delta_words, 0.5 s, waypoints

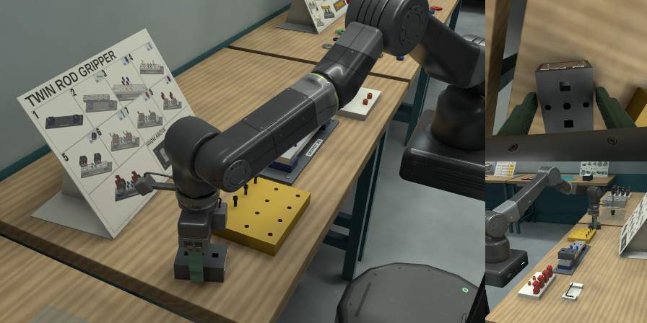R -64 591 622, 0 100 0, 9 0 100, 72. Base. Camera 616, 1 53 85, 100 -1 0

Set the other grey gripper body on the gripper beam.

R right 1 up 1 away 1 close 40 B500500500
